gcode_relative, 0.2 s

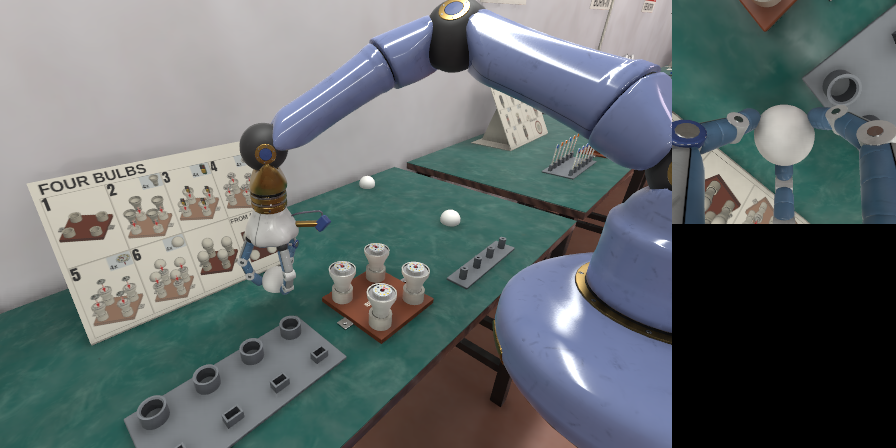R 586 -105 79, 2 0 -100, 25 97 0, 48, tips 0 -32 145, 28 16 146, -28 16 146. Base. Camera 348 415 491, 20 -86 -47, -98 -22 -2

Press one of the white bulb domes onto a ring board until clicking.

G91 G1 X-41.5 Y3.9 Z20.6 A0.0 B0.0 C0.0 S33.2
